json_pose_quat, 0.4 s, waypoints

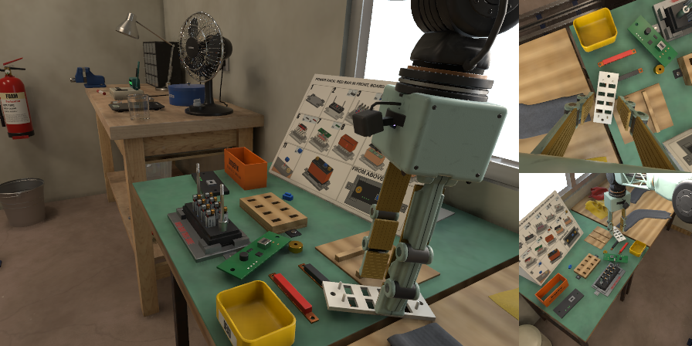R 948 -486 46, -9 5 -99, 48 88 1, 60. Camera 620 -736 325, 46 82 -34, 88 -48 2
{"arm": {"position": [0.948, -0.486, 0.046], "rotation": [0.049, -0.249, -0.967, -0.016], "gripper": 0.060}}

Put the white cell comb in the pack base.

{"arm": {"position": [0.946, -0.485, 0.033], "rotation": [0.048, -0.249, -0.967, -0.015]}}
